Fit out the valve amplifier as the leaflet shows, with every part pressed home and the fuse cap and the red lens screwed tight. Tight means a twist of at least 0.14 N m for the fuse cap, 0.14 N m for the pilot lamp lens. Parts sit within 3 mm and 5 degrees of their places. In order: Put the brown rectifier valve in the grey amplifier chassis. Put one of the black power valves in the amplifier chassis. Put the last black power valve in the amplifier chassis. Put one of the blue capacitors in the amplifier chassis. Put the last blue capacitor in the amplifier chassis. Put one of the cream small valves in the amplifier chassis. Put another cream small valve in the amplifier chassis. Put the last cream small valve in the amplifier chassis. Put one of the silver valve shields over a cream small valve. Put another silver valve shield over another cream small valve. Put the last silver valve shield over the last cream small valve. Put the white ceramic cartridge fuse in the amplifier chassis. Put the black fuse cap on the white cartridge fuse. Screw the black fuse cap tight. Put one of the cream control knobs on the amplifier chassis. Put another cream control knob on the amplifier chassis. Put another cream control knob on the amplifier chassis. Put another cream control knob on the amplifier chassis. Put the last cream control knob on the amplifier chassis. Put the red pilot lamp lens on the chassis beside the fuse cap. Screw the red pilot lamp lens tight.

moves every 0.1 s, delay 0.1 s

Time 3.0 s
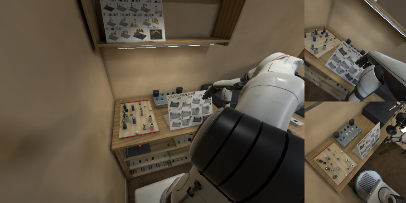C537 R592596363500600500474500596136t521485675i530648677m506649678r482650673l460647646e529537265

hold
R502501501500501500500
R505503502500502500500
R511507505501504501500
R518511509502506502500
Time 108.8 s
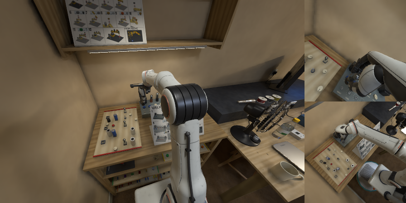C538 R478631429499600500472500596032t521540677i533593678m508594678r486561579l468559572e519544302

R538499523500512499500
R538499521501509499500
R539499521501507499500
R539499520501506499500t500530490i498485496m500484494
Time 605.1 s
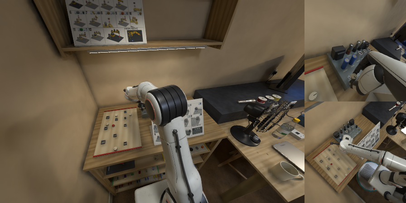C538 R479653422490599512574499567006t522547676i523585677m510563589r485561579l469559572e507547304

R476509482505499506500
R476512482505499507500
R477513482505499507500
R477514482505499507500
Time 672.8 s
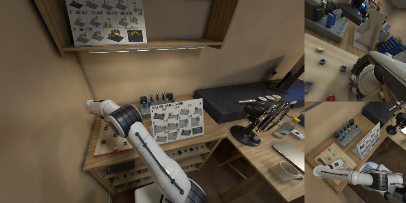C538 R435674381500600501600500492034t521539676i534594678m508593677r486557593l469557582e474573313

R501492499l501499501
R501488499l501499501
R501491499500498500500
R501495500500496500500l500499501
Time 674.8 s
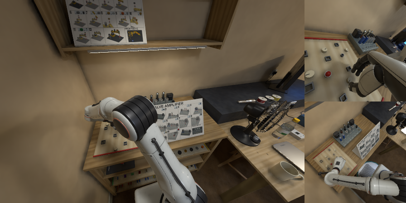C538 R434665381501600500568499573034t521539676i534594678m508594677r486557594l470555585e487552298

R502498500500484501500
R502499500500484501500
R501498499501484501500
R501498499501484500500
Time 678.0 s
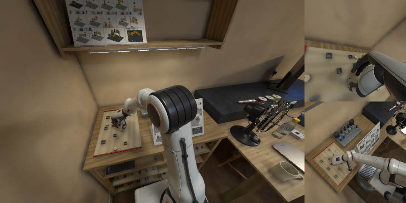C538 R435665381500600501411500546034t521539676i534594678m508594677r486557594l470555585e510543296

R501500500499490500500
R502500499499493500500
R502500499
hold
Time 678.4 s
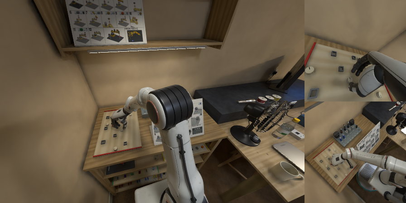C538 R435666381500600500406500533034t521539676i534594678m508594677r486557594l470555585e509544300

hold
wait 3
R501500500500501501500
R501503500500502502500
R501507499499504503500
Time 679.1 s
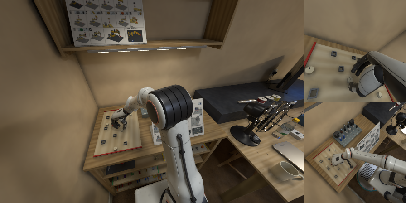C538 R435666381500600500406500534034t521539676i534594678m508594677r486557594l470555585e509545300

R502510499498505504500
R502512499499504503500
R501512499
R500508499
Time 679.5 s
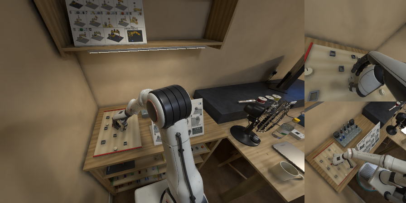C538 R435670381495600498408496539034t521539676i534594678m508594677r486557594l470555585e509545302

R501504500
hold
hold
hold
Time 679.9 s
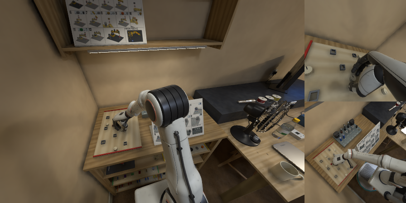C538 R435673381495600499408496539034t521539676i534594678m508594677r486557594l470555585e508546303

Rt500505500i500496500m501496500
hold
hold
Rt500504500i500496500m500496500
Rt500504500
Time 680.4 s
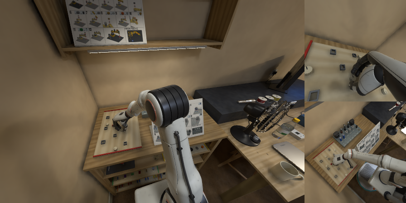C538 R435673381495600499408496539026t521543676i534591678m509590677r486557594l470555585e508546303

Ri500496500m500496500
Rt500504500i500496500m500496500
Rt500499500i500496500m500501500
R501499499t500501500i499500500m499500500
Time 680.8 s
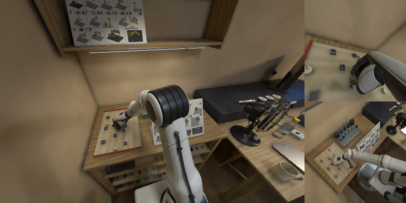C538 R435673381495600499408496539018t521546677i534586678m509586678r486557594l470555585e508546303

Rt501505498i499499499m499498499r500501498l500501498
Ri499500500m500498500r500500496l501501497
Ri500499500r500500496l501501496
Rt500503500r500500496l501501496
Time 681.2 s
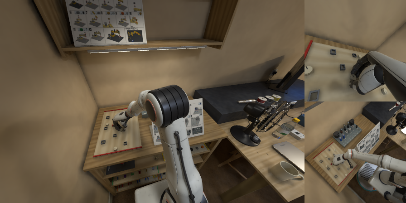C538 R435673381495600499408496539018t522548676i534587678m509586678r486557591l470556582e508546303

Ri500497499m500498499r500501497l500501497
Rr500501497
Rt500509497i499496498m500496498r500501498
R501498499t501517495i498492498m499492497r500501497l500500498
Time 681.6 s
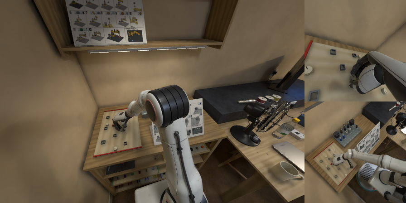C538 R435673381495600499408496539018t521547677i534586678m509586678r486558588l470557579e508546303

R501496499t502522493i498490497m499490496r500501497l500501497
R501494499r500501496l500501497
R501492499t502521493i498489496m500490496r499501496l500501497
R501490499l500501497
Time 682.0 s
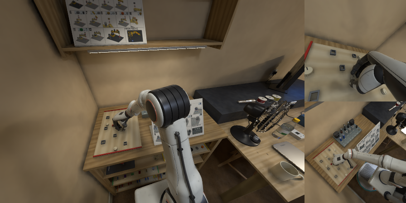C538 R435672381495600499408496539015t521549676i534586678m508585677r486559583l469558575e508546303

R501490500500503500500r499501497
R500490502500507500500
R501491503500510500500t502522492i498489496m500489495r500502498
R501491505500513500500t502526491i498487496m499488495
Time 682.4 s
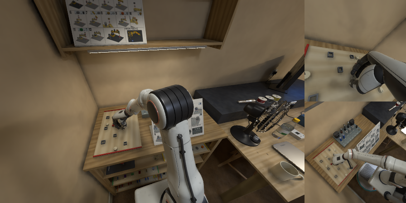C538 R435668381495600499411496546015t521549676i533586678m509585677r485560580l469559573e509544300

R501493505500515500500t503528489i498485495m499486494
R501494505500515499500t503530489m499485494
R501493505501515499500
R500493506501515500500
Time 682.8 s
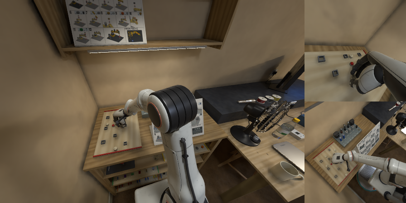C538 R435665384495600499423497564014t521550676i534585678m508585677r486561580l469559573e510543296

R501494505501514500500
R501494504501512499500
R501494504501510499500
R500495504500510500500
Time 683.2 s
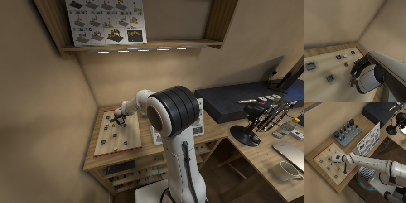C538 R435663387495600501438496578014t521550676i534585678m508585678r486561580l469559573e510542294

R501496504500510500500
R501495504500510500500
R501495504501511500500
R503495505501512499500
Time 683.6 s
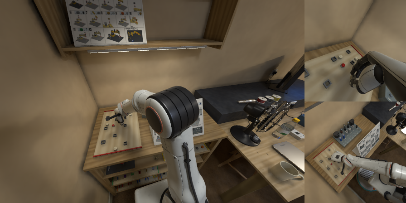C538 R434661389495600501450497587014t521550676i534585678m508585678r486561580l469559573e509542293

R506495506500514499500
R508495509500515500500
R510496510500515500500
R511496510500516499500
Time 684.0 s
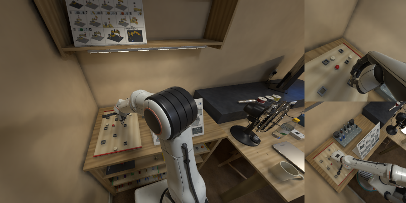C538 R436660392495600502469497595014t521550676i534585678m508585678r486561580l469559573e508542292

R511495510501516499500
R511495510501516499500
R511495510501516499500
R510496510500516499500
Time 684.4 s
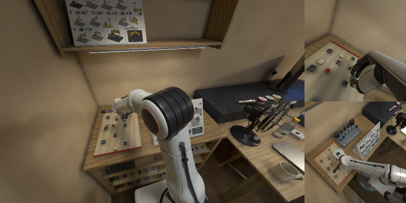C538 R441658397496600503493496600014t521550676i534585678m508585678r486561580l469559573e507542293

R510497509500515500500
R510496509500515500500
R511496509500516499500
R511496510500516499500
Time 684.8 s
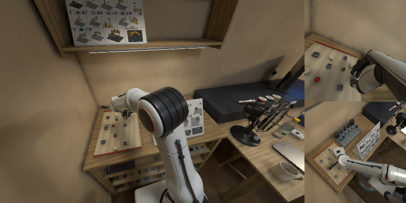C538 R445656402497600504516496599014t521550676i534585678m508585678r486561579l469559573e504544295

R514497511500515499500
R522495514500515499500
R530495516500515499500t502528489i497485495m500485493l500500499
R536494519500515500500
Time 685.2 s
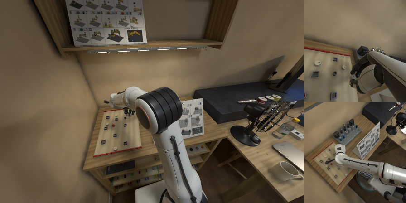C538 R452655408499600504538496592014t521550676i534585678m508585678r486561579l469559573e502546298

R539494520500515500500
R540494520500515499500
R540495521500514499500
R540495520501512499500
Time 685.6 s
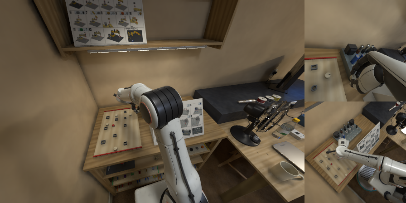C538 R467653415499600504556497583014t521550676i534585678m509585677r486561579l468559572e504547303

R540496520501510499500
R540498519500506500500
R538502518500503500500
R529508515
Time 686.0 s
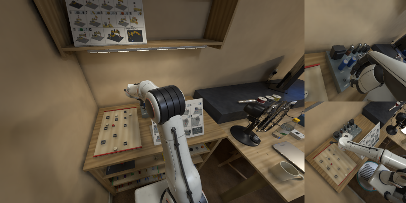C538 R484652424500600504567497574014t521550676i534585678m509585677r486561579l468559572e508549308

R519514512
R509514507501500499500
R502510502
R500504500
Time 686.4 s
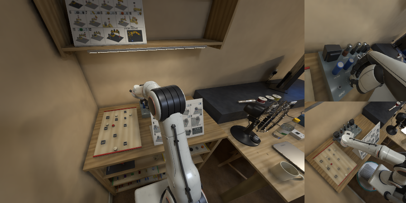C538 R493657430500600504568497573014t521550676i534585678m509585677r486561579l468559572e509551312

hold
hold
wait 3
R501500499
R502500499
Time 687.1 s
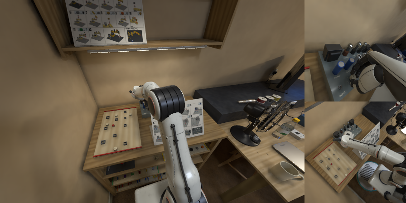C538 R493658430501600505568496573014t521550676i534585678m509585677r486561579l468559572e509551312

R502501499
hold
R501501500
R501501500
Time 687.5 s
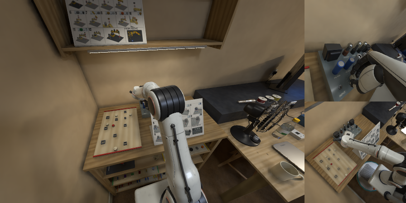C538 R493659430501600505568496573014t521550676i534585678m509585677r486561579l468559572e509551313

R501501499
hold
R501501499
hold
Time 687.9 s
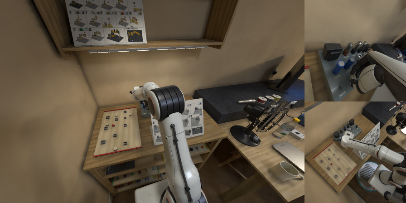C538 R493660430500600505568496573014t521550676i534585678m509585677r486561579l468559572e509551313

R501502499
hold
R501501499
R501501499
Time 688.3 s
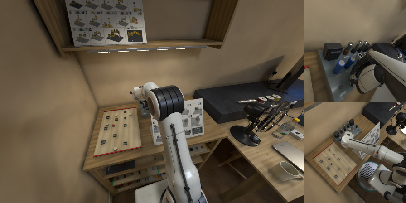C538 R493660430500600505568496573014t521550676i535585678m509585677r486561579l468559572e509552313

R501501499
R501501499
R501501499
R501501499
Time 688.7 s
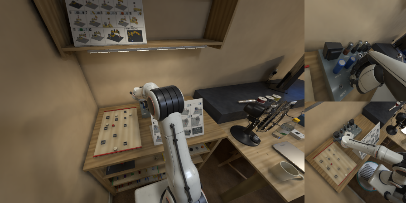C538 R493661430500600505568496573014t521550676i535585678m509585677r486561579l468559572e509552313

R501501499
R501502500
R501499499
hold
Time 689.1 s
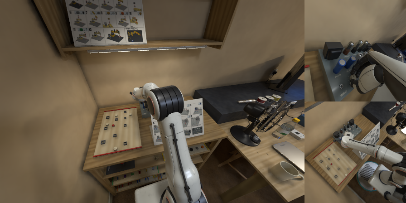C538 R493662430500600505568496573014t521550676i534585678m509584677r486561579l468559572e509552314

hold
hold
hold
hold
R502499499
R502500499
hold
R502501499
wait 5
R502499499
R502498499
hold
hold
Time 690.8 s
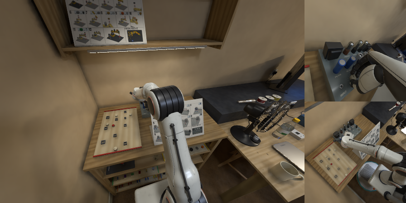C538 R493661430501600505568496573014t521550676i535585678m509584677r486561579l468559572e509552313

hold
hold
hold
R502498499
R501497499
Rt503529489i496485494
hold
hold
hold
R502497499
hold
hold
R501499499
hold
hold
hold
R501499499
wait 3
Rt502520493i498489496m499490495
Rt500506498i499497499m500497499
Rt500499500i500501500m500501500
Rt500499500i500501500m500501500
Rt500499500i500502500m500502500
Rt500499500
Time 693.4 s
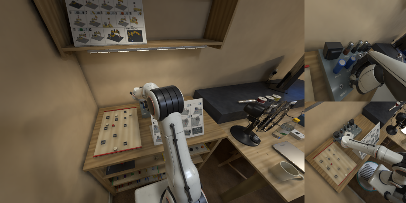C538 R493661430501600505568496573019t521547676i534588678m509587677r486561579l468559572e509552313

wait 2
R500498500
R501491500
R502485499
R502482499
R501486499t500499500i500499500r500498505l501498505
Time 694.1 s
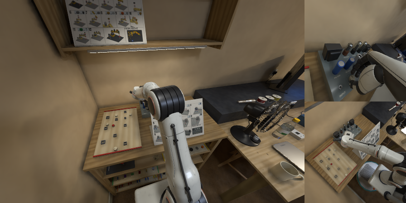C538 R493658430501600505568496573020t521546676i534588678m509587677r486561579l468559572e509551312

R500492499m500501500l501498504
Rr500498510l501498508
Rt500499500i500501500r500498507l501499504
R501499500r500500505
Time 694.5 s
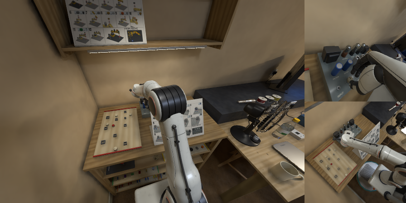C538 R493655430500600505568496573021t521545676i534587678m509588677r486559585l469557577e510550311

R500499499t500496500i500504500m500504500r500500503l500500502
R497497497500501500500t500494500i500506500m500506500r500500503
R491495495l500500502
R483491492500502500500r500499502l501500502
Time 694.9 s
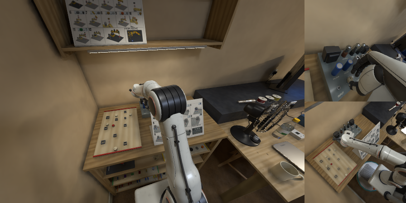C538 R493655430501600505568496573028t521542676i534591678m509592677r486558592l469556581e509550311

R475489488500504500500l501500502
R470488487500507500500l501500502
R467490489500509500500l500499502
R469496493500511500500
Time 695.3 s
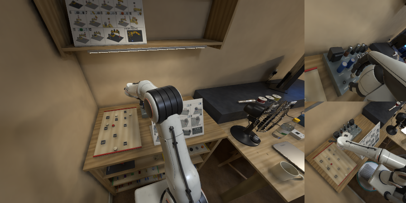C538 R482650426501600505573496568034t521539676i534594678m509594678r486557593l470556583e505550310

R471502497499513500500
R473505499499514501500
R474505499499515501500
R474505499500515500500
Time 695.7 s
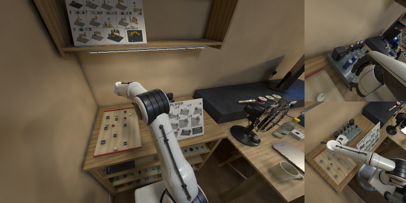C538 R470650424502600505585496553034t521539676i534594678m509594678r486557594l469555585e497557315

R473507500500515500500
R473511502499515500500
R474514503499515500500
R477515504500513500500
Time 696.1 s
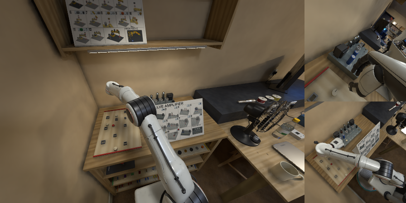C538 R458653425503600505595496532034t521539676i534594678m509594678r486557594l469555585e486571323

R479514504500511501500
R482513503500510501500
R487514503500507501500
R490514502500506501500
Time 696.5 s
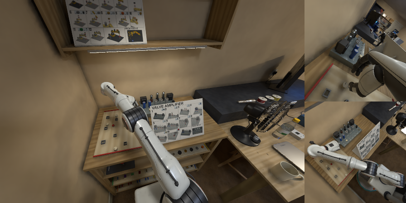C538 R449658426504600504599496516034t521539676i534594678m509594678r486557594l469555585e477591331

R495513501
R499512500
R502506500500500500500
hold
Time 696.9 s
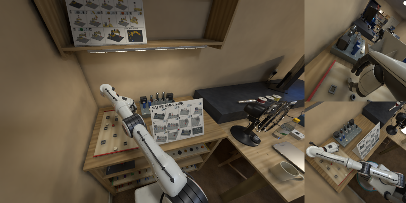C538 R445665427504600504600496509034t521539676i534594678m509594678r486557594l469555585e475605334

hold
hold
R501499499
hold
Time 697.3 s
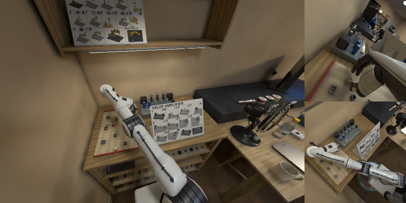C538 R445665427504600504600496509034t521539676i534594678m509594678r486557594l469555585e474606334

hold
hold
R502500499
R502502499
R502505499
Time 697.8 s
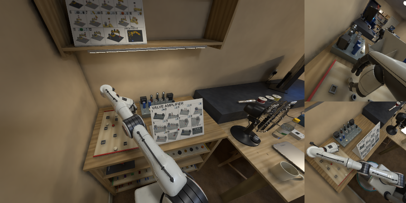C538 R445666427504600504600496509034t521539676i534594678m509594678r486557594l469555585e474606334

R502507499
R501509500
R501510500500500501500
R502510499
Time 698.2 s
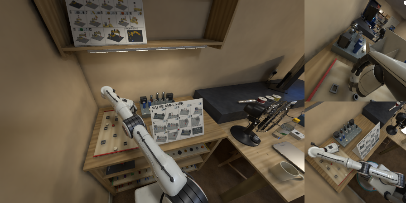C538 R445670427504600504600496509034t521539676i534594678m509594678r486557594l469555585e474607334

R502508499
R501505499
R501503499
hold
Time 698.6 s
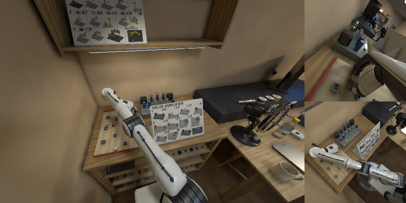C538 R445673427503600503600497509034t521539676i534594678m509594678r486557594l469555585e475606334

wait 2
Rt500504500i500496500m500496500
hold
Rt500504500i500496500m500496500
Rt500504500i500496500m500496500
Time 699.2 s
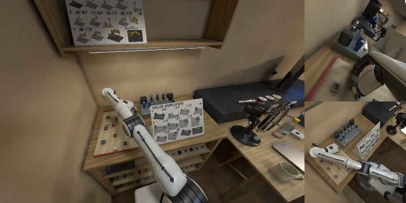C538 R445674427503600504600497509028t521542676i534591678m509591678r486557594l469555585e475606334

Rt500504500i500496500m500496500
Rt500504500i500496500m500496500
Rt500504500i500496500m500496500
Rt500499500i500496500m500501500
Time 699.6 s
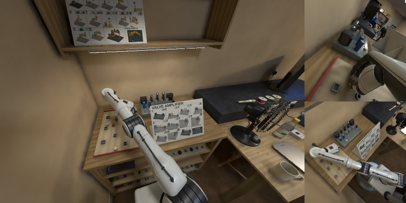C538 R445674427503600504600497509020t521546677i534587678m509587678r486557594l469555585e475606334

Rt500499500i500498500m500501500
Rt500504498m500498499r500500499l501500499
Rt501506499i499500500r500501496l501501497
Rr500500496l501501496
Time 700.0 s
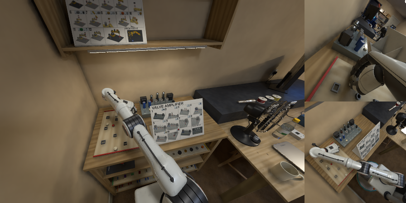C538 R445674427503600504600497509019t521545677i534584678m509587678r486557593l470555585e475606334

Ri499499499r500500496l500500496
Rt500504499r500501497l500501497
Rr500501497
Rt500506498i500497499m500497499r500501497l500501498
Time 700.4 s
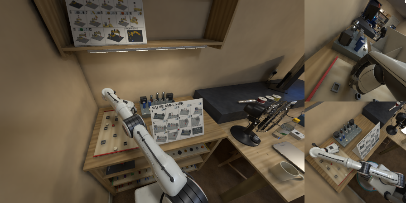C538 R445674427503600504600497509018t521547677i533586678m509586678r486557588l470556580e475606334

R502498499t500507498r500501496l500501497
R502497499500498500500r500501496l500501497
R501497499500496500500i499496499m500496499r499501496l500501497
R501498499500493500500r499501497l500501497
